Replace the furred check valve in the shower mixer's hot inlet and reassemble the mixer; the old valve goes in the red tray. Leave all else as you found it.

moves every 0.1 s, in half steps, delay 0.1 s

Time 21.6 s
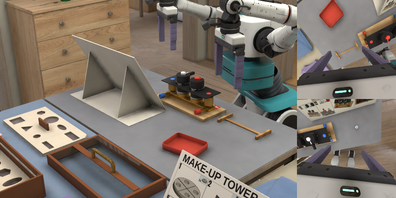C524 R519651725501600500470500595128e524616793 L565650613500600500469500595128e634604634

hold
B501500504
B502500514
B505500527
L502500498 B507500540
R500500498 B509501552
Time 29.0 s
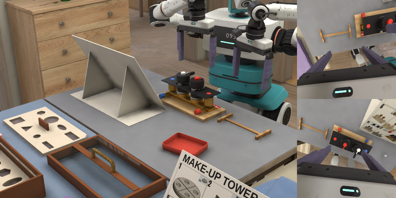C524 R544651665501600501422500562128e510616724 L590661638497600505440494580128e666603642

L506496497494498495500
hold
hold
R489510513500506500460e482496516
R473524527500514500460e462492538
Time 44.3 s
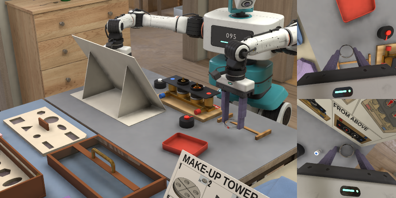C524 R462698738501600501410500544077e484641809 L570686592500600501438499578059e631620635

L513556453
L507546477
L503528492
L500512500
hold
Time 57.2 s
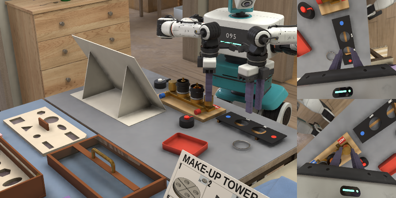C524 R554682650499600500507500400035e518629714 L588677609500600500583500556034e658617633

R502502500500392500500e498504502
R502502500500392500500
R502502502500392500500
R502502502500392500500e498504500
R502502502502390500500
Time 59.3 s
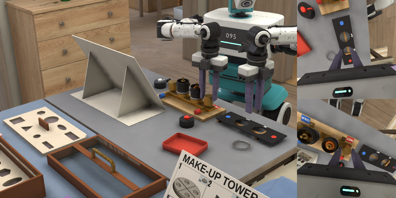C524 R554682650499600500575500433041e518630714 L588677608500600500583500556034e658617633

R500500500500608500500
R500500500500610500500
R500502500500610500500e500494502
R500500498500608500500
R500498498500608500500e502488504
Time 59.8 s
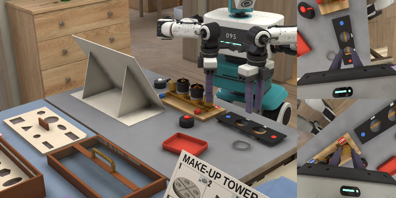C524 R554682650499600500470500404041e518628714 L588677608500600500583500556034e658617633

R500500500500608500500
R500500500500608500500
R500500500500608500500e500492504
R500500502500608500500
R502500502500608500500
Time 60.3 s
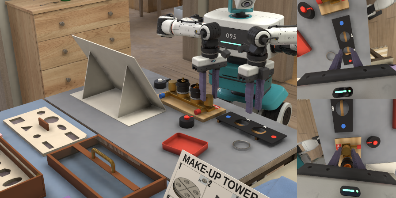C524 R554682650500600501403500476041e518625715 L588677608500600500583500556034e658617633

R502500500500610500500e502488504
R500500500500610500500
R500500500500608498500
R500500500500608498500e500490504
R500500500500608500500
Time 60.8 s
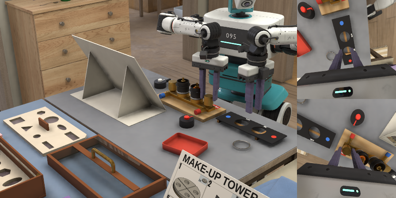C524 R555682650501600501423500564041e518624715 L588677609500600500583500556034e658617633

R500500500500608500500
R500502500500608500500e501486506
R498500500500608500500
R500498500500608500500
R502500500500608500500e506484505
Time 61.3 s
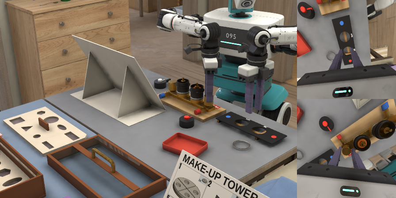C524 R554682650501600500515500599041e519620716 L588677609500600500583500556034e658617633

R500500500500602500488
R500498500500564500500
R498500498500524500500
hold
hold
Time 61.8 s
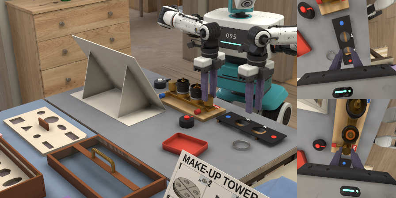C524 R554682650500600500576500565035e520617717 L588677609500600500583500556034e658617633

hold
hold
R500500500498454500500
R500500500498408500500e492510499
R500500498500392500500
R500500498500392500500
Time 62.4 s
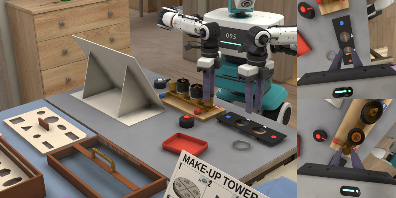C524 R554682650501600500531500595035e519619716 L588677609500600500583500555034e658617633

R500502498500392500500e498510498
R500502498500392500500
R500502498500390500500
R500502498500390500500
R500502498500392500500e498508498
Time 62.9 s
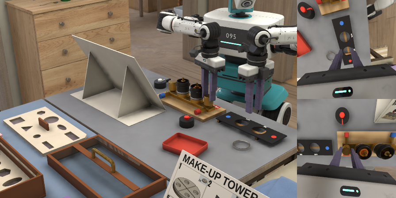C524 R555682650501600500434500575035e518623715 L588677609500600500583500556034e658617633

R500502498500392500500
R500502498500392500500
R500502498500392500500e500508498
R500502498500392500500
R500502498500390500500
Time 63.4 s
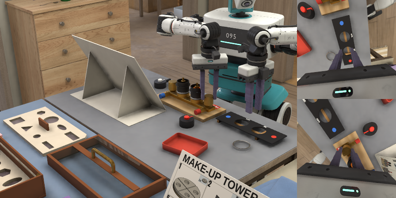C524 R555682650500600501402500482035e518625715 L588677609500600500583500556034e658617633

R500502498500390500500
R498502498500392500500e498504502
R498502500500392500500
R500502500500392500500
R500502500500392500500
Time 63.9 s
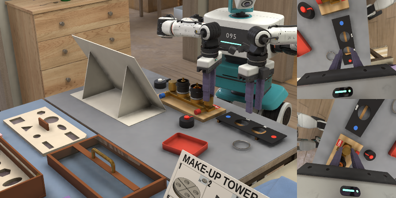C524 R554682650499600501465500406035e518628714 L588677609500600500583500556034e658617633

R500502500500390500500e500504498
R500502500500390500500
R500502498500392500500
R500504498500392500500e500506498
R500504498500392498500
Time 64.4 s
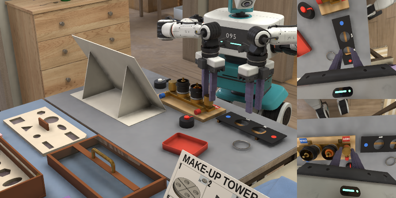C524 R554682650499600500563500422035e518630714 L588677609500600500583500555034e658617633

R500504498500390500500
R500504498500390500500e498506502
R500504498500392500500
R500504498500400500514
R500504498500436500506
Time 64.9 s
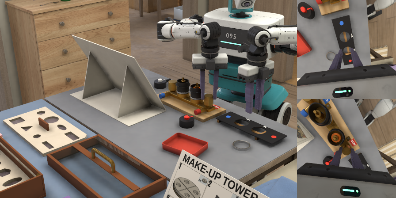C524 R554682650500600499600500503035e518631714 L588677609500600500583500555034e658617633

R500504498500476500500
hold
R500500500
R500498502500500500500
hold
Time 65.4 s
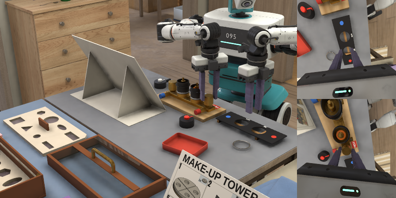C524 R554682650500600499597500523041e518632714 L588677608500600500583500556034e658617633

R500500500
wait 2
R500500500500546500500e500492502
R500500498500592500500
R498500498500608500500
R500500500500608500500e500492502
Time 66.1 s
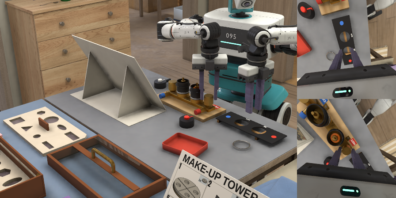C524 R554682650500600499595500469041e518631714 L588677609500600500583500556034e658617633

R500500502500608500500
R500500502500608500500
R500500500500608500500
R500500500500610500500e502490500
R502500500500610500500
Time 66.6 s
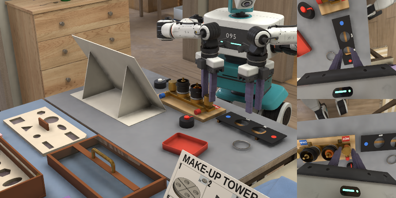C524 R554682650499600500522500402041e518629714 L588677608500600500583500555034e658617633

R500500500500608500500
R500500500500608500500e500494502
R498500500500608500500
R500500500500608500500e502490502
R500502500500608500500
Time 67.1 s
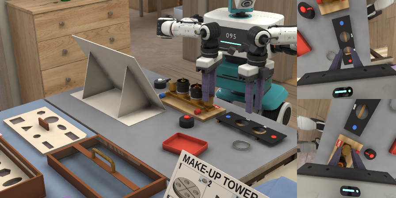C524 R554682650500600501427500431041e518627715 L588677609500600500583500556034e658617633

R500500500500608500500
R500500500500608500500e502488502
R500500500500610500500
R502498500500610498500
R500498500500608498500e502490502
